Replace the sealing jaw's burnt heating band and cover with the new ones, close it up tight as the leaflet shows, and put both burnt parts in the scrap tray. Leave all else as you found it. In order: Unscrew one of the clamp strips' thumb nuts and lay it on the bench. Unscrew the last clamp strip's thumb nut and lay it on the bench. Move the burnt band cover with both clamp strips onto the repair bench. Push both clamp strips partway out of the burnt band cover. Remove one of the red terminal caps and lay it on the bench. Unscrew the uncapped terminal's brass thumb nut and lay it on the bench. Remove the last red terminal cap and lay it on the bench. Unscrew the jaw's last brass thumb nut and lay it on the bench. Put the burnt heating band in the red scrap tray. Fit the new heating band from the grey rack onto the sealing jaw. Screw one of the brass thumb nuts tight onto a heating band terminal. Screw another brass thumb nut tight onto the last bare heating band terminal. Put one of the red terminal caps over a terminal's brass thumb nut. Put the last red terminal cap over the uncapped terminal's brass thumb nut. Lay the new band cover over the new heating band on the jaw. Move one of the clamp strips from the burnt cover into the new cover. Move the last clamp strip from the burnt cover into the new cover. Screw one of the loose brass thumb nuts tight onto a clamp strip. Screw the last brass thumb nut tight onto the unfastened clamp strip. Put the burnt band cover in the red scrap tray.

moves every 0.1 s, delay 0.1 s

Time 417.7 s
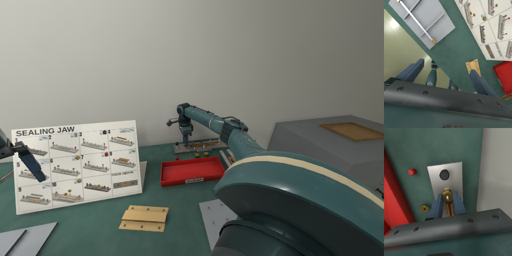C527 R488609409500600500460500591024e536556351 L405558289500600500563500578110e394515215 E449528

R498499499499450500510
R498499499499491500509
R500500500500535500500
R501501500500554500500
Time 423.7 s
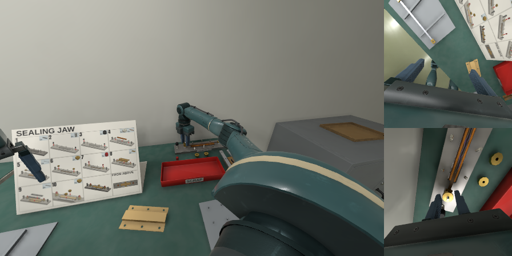C527 R488609409500600500559500419032e535560351 L405558289500600500563500578110e394515215 E449528

R500499500500465500500
R500499500500446500500
R500499500499443500500
R500499500499443500493
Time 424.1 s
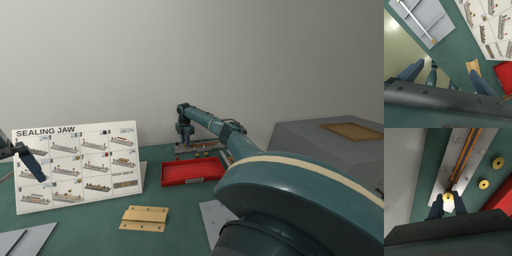C527 R488609409500600500580500440025e536559351 L405558289500600500563500578110e394515215 E449528

R500499500499443500504
R500499500499443500500
R500499500499442500500e501496500
R500499500500443500500
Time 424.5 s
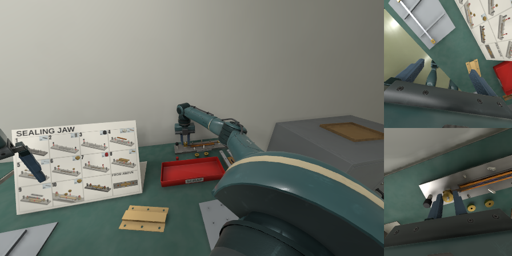C527 R488609409500600500597500523025e536559351 L405558289500600500563500578110e394515215 E449528

R500499500500443500500
R500499500499443500500
R500499500499443500500
R500499500499443500500e500496501
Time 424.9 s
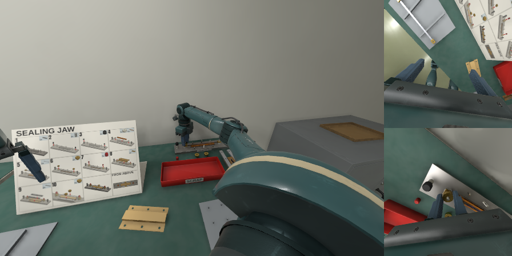C527 R488609409500600500544500590025e536558351 L405558289500600500563500578110e394515215 E449528

R500499500499443501500
R500499500499443501500
R500499500499443500500
R500499500499443500500
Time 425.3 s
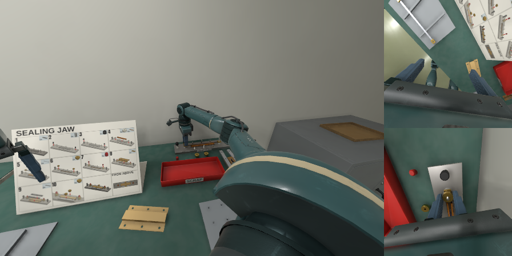C527 R488609409500600500460500591025e537556351 L405558289500600500563500578110e394515215 E449528

R500499500499451500510
R500499500500491500507e500496501
R500499500500534500500
R500500500501554500500
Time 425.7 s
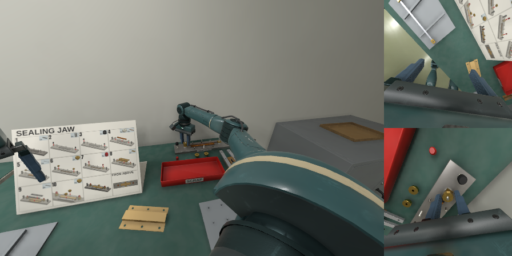C527 R488609409500600500417500556032e537556352 L405558289500600500563500578110e394515215 E449528

R500501499500558499500
R500500500500557500500
R500500500501557500500
R500501499500557499500
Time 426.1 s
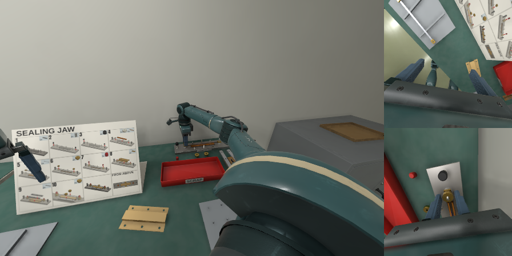C527 R488609409500600500488500599032e536557351 L405558289500600500563500578110e394515215 E449528

R500500500500557500500e500498500
R500500500501557500500
R500500500501557500500
R500501500500557500500
